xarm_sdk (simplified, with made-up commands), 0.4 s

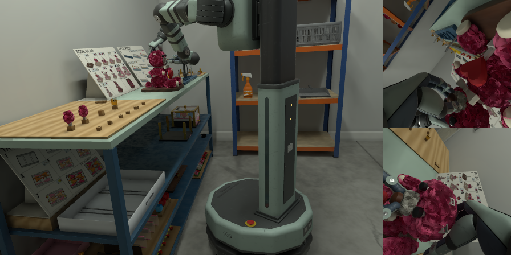R 681 -3 967, 24 -4 -97, 18 98 1, 61, tips 12 -10 103, 12 90 103, 5 37 62, -8 34 55. L 583 -19 942, 90 44 0, -44 90 -1, 15, tips 13 -25 104, 20 -52 105, 5 -53 105, -8 -36 47. Base. Camera -654 1120 1026, 66 -69 -28, -73 -68 -7
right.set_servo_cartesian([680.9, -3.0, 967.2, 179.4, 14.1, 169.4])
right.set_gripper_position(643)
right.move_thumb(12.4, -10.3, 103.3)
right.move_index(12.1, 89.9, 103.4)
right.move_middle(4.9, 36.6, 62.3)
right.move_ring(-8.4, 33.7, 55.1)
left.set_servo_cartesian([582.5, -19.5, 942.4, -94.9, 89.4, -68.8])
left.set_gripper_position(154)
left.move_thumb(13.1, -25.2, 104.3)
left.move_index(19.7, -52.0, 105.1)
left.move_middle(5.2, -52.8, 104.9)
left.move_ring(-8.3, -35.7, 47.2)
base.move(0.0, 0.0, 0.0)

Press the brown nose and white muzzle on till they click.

right.set_servo_cartesian([674.6, -5.9, 966.4, 179.5, 13.9, 169.6])
right.set_gripper_position(638)
right.move_thumb(12.3, -10.5, 103.4)
right.move_index(12.9, 88.7, 104.3)
right.move_middle(5.3, 36.5, 62.1)
right.move_ring(-8.5, 33.8, 54.5)
left.set_servo_cartesian([588.7, -15.7, 942.4, -84.3, 89.4, -58.0])
left.set_gripper_position(4)
left.move_thumb(13.2, -36.0, 101.3)
left.move_index(19.0, -48.1, 104.1)
left.move_middle(5.0, -47.7, 103.3)
left.move_ring(-8.3, -35.3, 47.6)
